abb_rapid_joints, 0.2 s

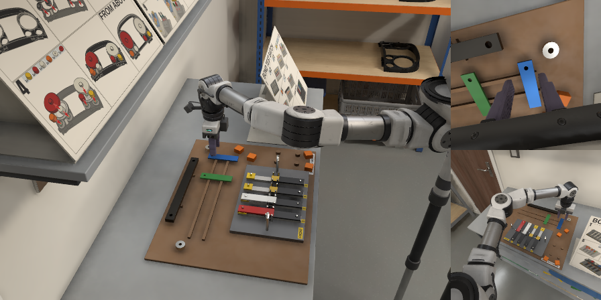R joints -26 98 101 73 79 82 -46, 850 -109 59, 0 0 -100, 0 -100 0, 38. Torso joints 654. Base. Camera 573 1006 915, 17 -78 -60, -98 -20 -2
MoveAbsJ [-25.6,97.7,100.8,72.9,79.2,82.2,-45.7], vmax, fine, tool0;
g_MoveTo 38.0;
Set_torso [653.8];
Set_base [0.0,0.0,0.0];

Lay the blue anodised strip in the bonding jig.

MoveAbsJ [-25.6,97.5,100.9,73.0,79.5,81.7,-45.8], vmax, fine, tool0;
Set_base [0.0,-0.1,0.0];
